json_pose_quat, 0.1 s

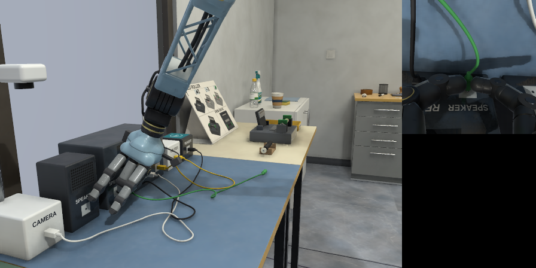R 894 -167 42, 41 -1 -91, 19 98 7, 4, tips 0 -16 158, 30 119 162, 0 12 160, -30 119 162. Camera 603 678 382, 11 -97 -21, -99 -11 -1
{"arm": {"position": [0.894, -0.167, 0.042], "rotation": [0.210, 0.101, 0.972, 0.015], "gripper": 0.004, "thumb": [0.000, -0.016, 0.158], "index": [0.030, 0.119, 0.162], "middle": [0.000, 0.012, 0.160], "ring": [-0.030, 0.119, 0.162]}}

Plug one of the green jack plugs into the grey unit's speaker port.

{"arm": {"position": [0.897, -0.168, 0.043], "gripper": 0.000, "thumb": [0.000, -0.006, 0.152], "index": [0.030, 0.119, 0.161], "middle": [0.000, -0.002, 0.152], "ring": [-0.030, 0.119, 0.161]}}
